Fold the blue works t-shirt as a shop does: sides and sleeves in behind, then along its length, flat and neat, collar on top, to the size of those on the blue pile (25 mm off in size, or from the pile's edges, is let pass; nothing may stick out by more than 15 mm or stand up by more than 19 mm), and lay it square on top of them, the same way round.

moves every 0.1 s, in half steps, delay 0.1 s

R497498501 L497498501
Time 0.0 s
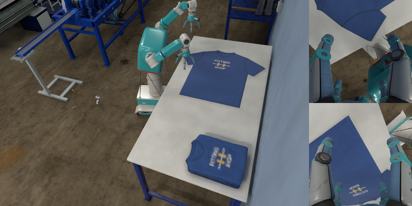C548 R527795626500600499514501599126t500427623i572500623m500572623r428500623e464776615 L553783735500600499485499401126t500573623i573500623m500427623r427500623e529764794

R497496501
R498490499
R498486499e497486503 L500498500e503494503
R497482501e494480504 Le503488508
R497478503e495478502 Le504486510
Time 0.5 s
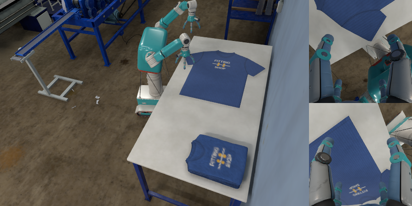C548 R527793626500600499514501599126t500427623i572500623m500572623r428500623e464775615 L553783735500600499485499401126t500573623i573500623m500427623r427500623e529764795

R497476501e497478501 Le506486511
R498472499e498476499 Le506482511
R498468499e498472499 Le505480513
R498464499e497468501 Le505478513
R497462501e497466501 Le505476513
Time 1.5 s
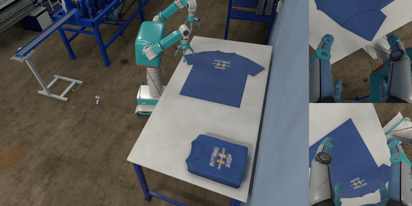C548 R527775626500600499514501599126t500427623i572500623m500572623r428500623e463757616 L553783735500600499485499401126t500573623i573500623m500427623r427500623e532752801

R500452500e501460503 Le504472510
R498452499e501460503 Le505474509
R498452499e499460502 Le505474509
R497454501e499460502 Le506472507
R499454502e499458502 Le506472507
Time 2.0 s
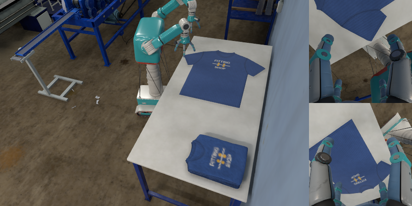C548 R527763626500600499514501599126t500427623i572500623m500572623r428500623e464746617 L553784735500600499485499401126t500573623i573500623m500427623r427500623e534744804

R500456500e499458502 L497496501e506472507
R500458500e497460501 Le506472507
R498460499e496462498 Le505472504
R498464499e496462498 L498496499e505472504
R497466501e496464498 Le505476504
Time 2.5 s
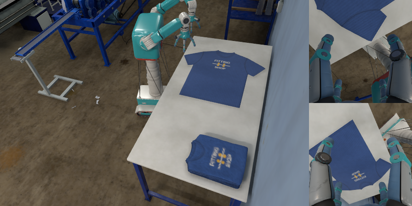C548 R527753626500600499514501599126t500427623i572500623m500572623r428500623e464735617 L553783735500600499485499401126t500573623i573500623m500427623r427500623e535736805

R497470501e498472499 L497496501e505482504
R500474500e499478502 Le503486503
R500476500e499480502 Le502488501
R497480501e500484500 L498494499
R497484501e500490500
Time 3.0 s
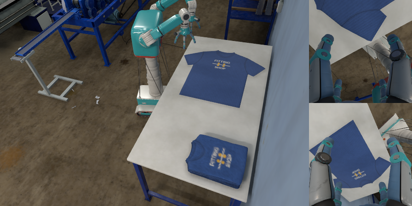C548 R527746626500600499514501599126t500427623i572500623m500572623r428500623e463727618 L553783735500600499485499401126t500573623i573500623m500427623r427500623e536731806

R498490499e500494500 L497494501
hold
hold
hold
R500496478490508498500
R506498455480516496500
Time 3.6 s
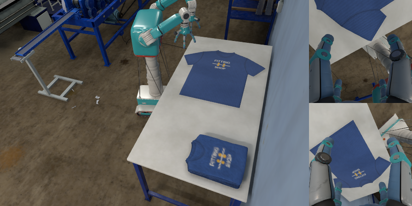C548 R527745626500600499514501599126t500427623i572500623m500572623r428500623e464725617 L553783735500600499485499401126t500573623i573500623m500427623r427500623e536730806

R509500447478520495500
R509502447478520495500
R508502449476518495500
R506502448476518495500
R506502448478520495500
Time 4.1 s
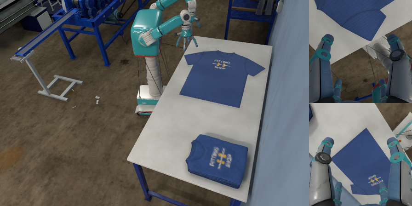C548 R530746612502598479531519593126t500427623i572500623m500572623r428500623e464726617 L553783735500600499485499401126t500573623i573500623m500427623r427500623e536730806

R509502447478520495500
R509502447476518495500
R508500449476520495500
R508500449478520495500 L498496499
R509502447478518495500e509496506
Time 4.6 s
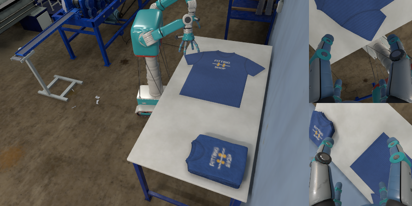C548 R532747597500591459549536580126t500427623i572500623m500572623r428500623e465727617 L553783735500600499485499401126t500573623i573500623m500427623r427500623e536730806

R509504447476518496500
R508500449476520495500
R508502449476520495500
R509502447478518495500
R509502447478518495500
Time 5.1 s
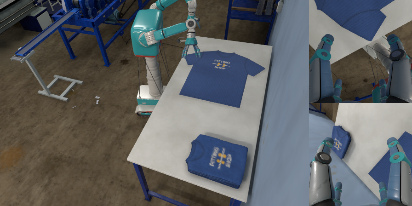C548 R535749582494581441564548560126t500427623i572500623m500572623r428500623e469727618 L553783735500600499485499401126t500573623i573500623m500427623r427500623e536730806

R508502449476520495500
R508502449476520495500
R509502447478518495500
R507502447477518497500
R509502447476518496500
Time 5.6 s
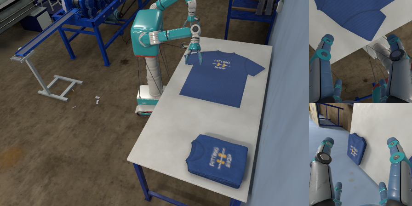C548 R538750567485567427575555536126t500427623i572500623m500572623r428500623e476729619 L553783735500600499485499401126t500573623i573500623m500427623r427500623e536730806

R510502448476518495500
R507502451479518494500
R503498471486512497500
hold
hold
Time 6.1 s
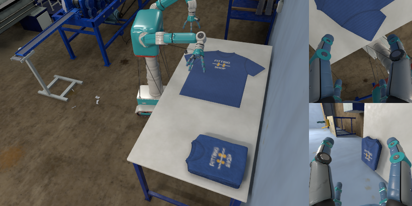C548 R540751554475553419581557513126t500427623i572500623m500572623r428500623e486733622 L553783735500600499485499401126t500573623i573500623m500427623r427500623e536730806

L497496501
hold
hold
hold
R496494500
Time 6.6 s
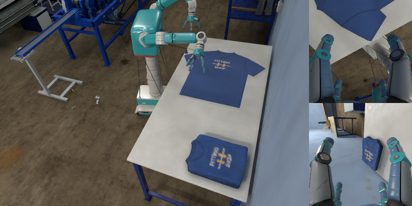C548 R540751554475553419581557512126t500427623i572500623m500572623r428500623e486733622 L553783735500600499485499401126t500573623i573500623m500427623r427500623e536730806

hold
hold
hold
B502500495
B508500482
R498496499 B515499463
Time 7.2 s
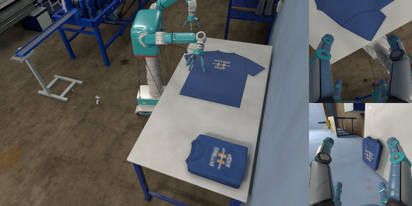C548 R540751554475553419581557512126t500427623i572500623m500572623r428500623e485733622 L553783735500600499485499401126t500573623i573500623m500427623r427500623e537730805

R498500495 L500498496 B520498449
R498500495 B522497445
B522495452
B519493467
B512491489
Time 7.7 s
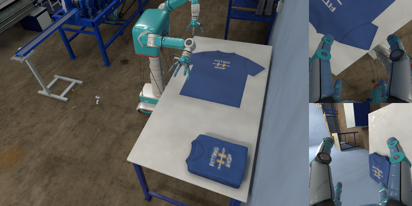C548 R508751539459553426582557495126t500427623i572500623m500572623r428500623e469733616 L558783713500600499465499406126t500573623i573500623m500427623r427500623e557730786

R505496504 L500496504
hold
hold
hold
hold
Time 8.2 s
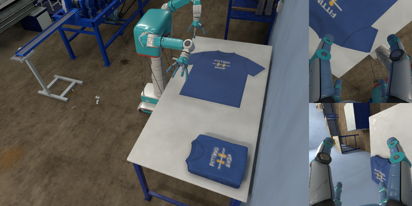C548 R508751537458553426582557494126t500427623i572500623m500572623r428500623e470733615 L561783711500600499464499407126t500573623i573500623m500427623r427500623e561730783

hold
hold
hold
hold
hold
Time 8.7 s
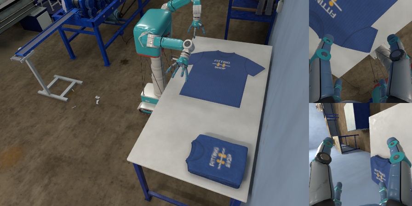C548 R508751537458553427582557494126t500427623i572500623m500572623r428500623e470733615 L561783711500600499464499407126t500573623i573500623m500427623r427500623e561730783

Li501500500r499500500 B500500500
Li506500497r494500497
Li512500494r488500494
Li515500491r485500491
Li514500491r486500491
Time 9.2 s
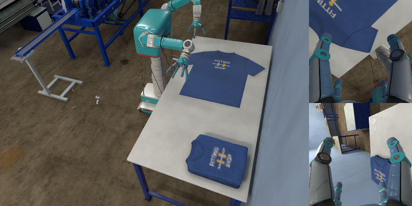C548 R508751537458553427582557494126t500427623i572500623m500572623r428500623e470733615 L561783711500600499464499407126t500573623i578500621m500427623r422500621e561730783

Li511500492r489500492
Li508500494r492500494
Li506500495r494500495
hold
Ri501500500r499500500
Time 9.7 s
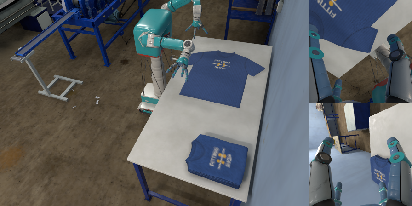C548 R508751537458553427582557494126t500427623i572500623m500572623r428500623e470733615 L561783711500600499464499407126t500573623i594500610m500427623r406500610e561730783

Ri506500497r494500497
Ri512500494r488500494
Ri515500492r485500492
Ri514500491r486500491
Ri510500493r490500493
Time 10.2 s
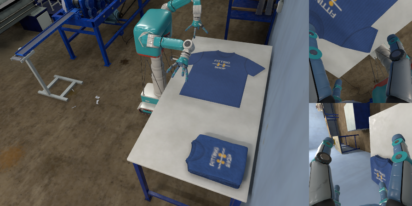C548 R508751537458553427582557494126t500427623i583500618m500572623r417500618e470733615 L561783711500600499464499407126t500573623i596500608m500427623r404500608e561730783

hold
Ri505500496r495500496
hold
R500504504502496501500t500507500i504500496m500494500r496500496 L501500503500496500500t500493500m500507500
R505520515508484507500t500512500m500488500 L509512506500488500500t500488500m500512500
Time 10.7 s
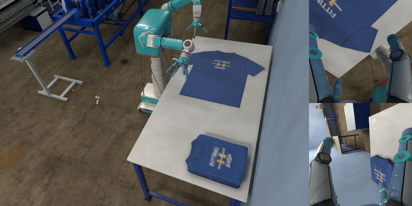C548 R508751537458553427582557494126t500427623i594500611m500572623r407500611e470733615 L561783711500600499464499407126t500573623i596500608m500427623r404500608e561730783

R510532523513472512500t500511500i502500498m500489500 L513520510500482500500t500489500m500511500
R511538526513468512500t500509499m500490499 L515522511500480500500t500491500m500511500
R510538528513468510500t500506500m500490500r497500497 L517522511500478500500t500494500m500511500
R510538528515470511500t500505500m500489500 L518522509500478500500t500495500m500511500
R513538527514470512500t500505500m500488500 L517522511500480500500t500495500m500511500
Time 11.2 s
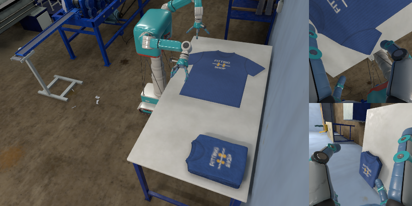C548 R511760543471557423575564519100t500443623i593500611m500556623r407500612e460733613 L565789713499600499479499402100t500557624i596500608m500444624r404500608e563732785

R514538525514470512500t500506500m500489500e472516489 L515524511500480500500t500494500m500511500
R511536526514470512500t500508500m500489500 L515522511500478500500t500493500m500511500
R511538526513468512500t500508500m500488500 L515522511501478498500t500492500m500512500
R511538526513468510500t500508500m500495500 L518522509499480497500t500492500m500505500
R511536526515470511500t500507500m500495500 L518522509500480500500t500492500m500505500
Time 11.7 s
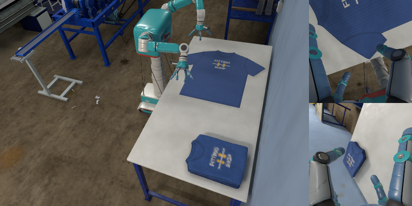C548 R515772550486564424557568547074t500453623i594500611m500540623r407500612e453736610 L570796716500600500499500400074t500548624i596500608m500460624r404500608e565735787

R512536524514470512500t500510500 L515522511500478500500t500491500
R512538524513470512500t500505499i502500498m500489498r497500497 L515522511500478500500t500495499i499500501m500511498r501500501
R511536526513470512500t500502500m500498500r496500497 L517522511500478500500i500500501m500502500r500500501
R511536526514470512500t500505499m500494498 L517522511500478500500t500495499m500506499
R512538524514468512500t500503500i503500497m500503500 L517522511500480500500t500497500m500497500
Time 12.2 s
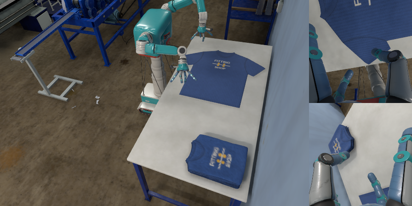C548 R519783557499572431532566568055t500462623i593500611m500531623r407500612e449739609 L575803718500600500520500402055t500538623i596500608m500469623r404500608e567737789

R514536525513468510500r497500497 L516522509500480500500m500497500
R514536525513470510500m500504501 L516522509498478499500i501500499r499500499
R512536524514470512500 L515522511500478500500i502500498r498500498
R512536524514468512500r498500498 L517522511500480500500
R512538524513468512500 L516522509501480498500
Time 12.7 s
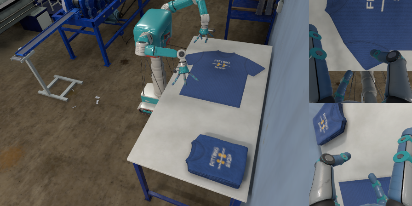C548 R524794563509581442503558582055t500465623i593500611m500534623r406500611e448741608 L580810721499600500539500408055t500535623i595500610m500466623r405500610e569741791

R512536524513470512500r498500498 L516522509501478498500
R514536525513470512500e513500501 L517522511500478500500
R514536525513470510500 L517522511500480500500
R514534525515470511500r498500498 L517522511500480500500
R512536524514470512500 L516522509500478500500
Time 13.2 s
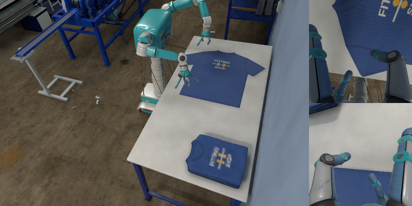C548 R528806570514589456472546584055t500465623i593500611m500534623r407500611e450743607 L585818724500600500557500418055t500535623i595500610m500466623r405500610e570744792

R512538524513468512500 L516522509500478500500e502506501
R514536525513468512500r498500498 L517522511500480500500
R512536522513470512500 L516520509500480500500
R514538523513470512500r496500496 L517522511500478500500
R514536525513470512500 L515522511501478498500
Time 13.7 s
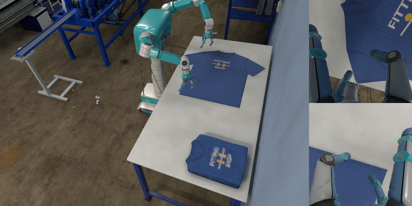C548 R532817577514595473443530576055t500465623i593500611m500534623r408500613e456745607 L590825726500600500572500431055t500535623i595500610m500466623r405500610e571747792

R512536524513470512500 L516522509499480497500
R512536522515470511500 L516522509500480500500
R514538523515470511500 L517522511500478500500
R514538525513468512500 L515524511500478500500
R514536525513468512500 L517522511500480500500
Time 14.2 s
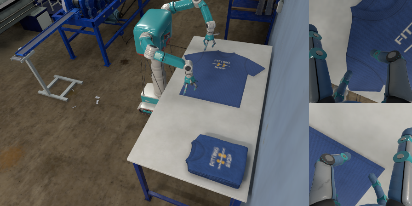C548 R536829584508599489421513559055t500465623i593500611m500534623r408500612e465750606 L595832729500600500585500447055t500535623i595500610m500466623r405500610e572751792

R514536523513470512500 L517522511500480500500
R511532520511474511500 L514520508500482500500
R505516513 L507510503500490500500
R500502504502496501500
hold
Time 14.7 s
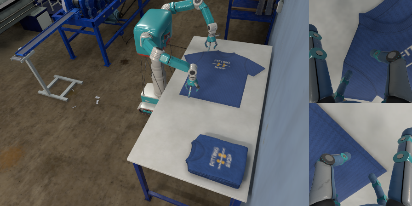C548 R539838590500600500408500539055t500465623i593500611m500534623r408500612e474757607 L599838731500600500592500461055t500535623i595500610m500466623r405500610e573755792

L497496501
R498502499 L499502502
R496516500498500499500 L498518504
R496530500e510508502 L498530504
R496536500 L500536504
